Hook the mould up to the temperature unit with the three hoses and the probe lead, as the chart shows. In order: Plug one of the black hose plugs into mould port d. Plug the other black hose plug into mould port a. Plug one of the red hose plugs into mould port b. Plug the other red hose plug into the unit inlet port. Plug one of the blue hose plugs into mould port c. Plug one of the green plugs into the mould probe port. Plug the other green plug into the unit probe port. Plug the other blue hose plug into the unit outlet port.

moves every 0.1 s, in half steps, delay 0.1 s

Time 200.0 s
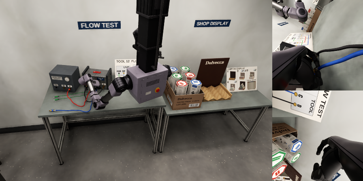C536 R573706683592535516475524594013t516527609i523566610m505543574r489540566l473538560e517755650 L403789655501589545403513478001t515467609i521446610m505456566r488458559l473461553e424771569

L500498500t501491496i500507496
L502502499m500499498r500499498
Lm500500498
L501502502t501492497i500506497
L501500504i499507496
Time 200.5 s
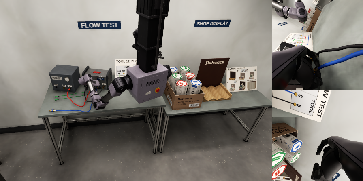C536 R573706683592535516475524594013t516527609i523566610m505543574r489540566l473538560e517755650 L403789655501589546403513478001t515467609i521446610m505455564r488457556l472460552e424771569

Lt501491496
L502498506l500500499
hold
hold
L501500507
hold
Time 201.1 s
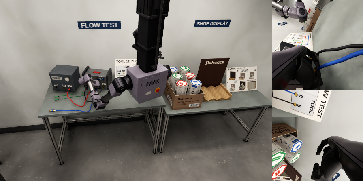C536 R573706683592535516475524594013t516527609i523566610m505543574r489540566l473538560e517755650 L403790655501589545403513478001t515467609i521446610m505455563r488457556l472460551e424771570

L501498504
hold
L501498504502498499500
hold
L501500502
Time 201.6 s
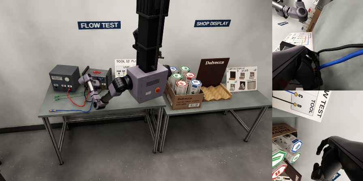C536 R573706683592535516475524594013t516527609i523566610m505543574r489540566l473538560e517755650 L403790655501589546404513477001t515467609i521446610m505455563r488457556l472460551e424771569

L500500500
hold
hold
L497500503500506500500t501489496i499508495
L495500504500512500500t501490496
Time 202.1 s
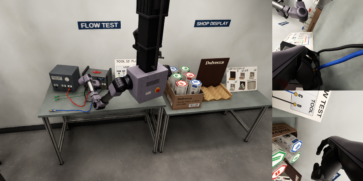C536 R573706683592535516475524594013t516527609i523566610m505543574r489540566l473538560e517755650 L403790655501589546404514477001t515467609i521446610m505455563r488457556l472460551e424771569

L497498505500510500500t501489496i499509495
L502498509t502487494i499510493
L504498515t502486493i499512492
L505496522t502484492i499513491
L506494526t502482491i499515490
